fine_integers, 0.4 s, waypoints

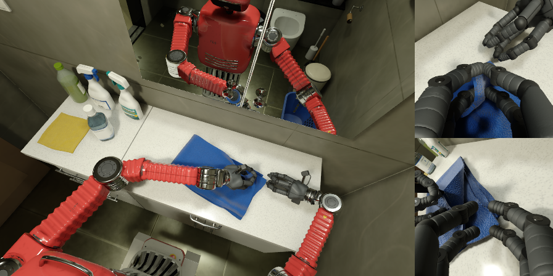R 635 -415 54, 28 86 -42, 62 -50 -60, 11, tips 18 -14 146, 18 13 146, -18 14 146, -18 -13 145. L 604 -324 84, 46 -69 -56, -83 -56 1, 0, tips 19 3 147, 18 -6 148, -18 -8 148, -18 8 148. Camera 257 -206 922, 48 11 -87, 32 -95 5
63541,-41471,5413,-20147,-5434,-7296,1115,1847,-1386,14635,1842,1328,14640,-1842,1444,14629,-1842,-1330,14496,60393,-32431,8446,21514,-11441,11411,0,1851,333,14683,1842,-587,14780,-1842,-802,14807,-1842,798,14831

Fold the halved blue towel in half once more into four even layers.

62734,-42153,6413,-19757,-8736,-9047,2115,1847,-1741,14643,1842,1741,14646,-1842,1767,14631,-1842,-1764,14618,60330,-32329,8541,21590,-11334,11487,0,1851,-2326,12969,1842,3360,12019,-1842,3180,12021,-1842,-3259,11978
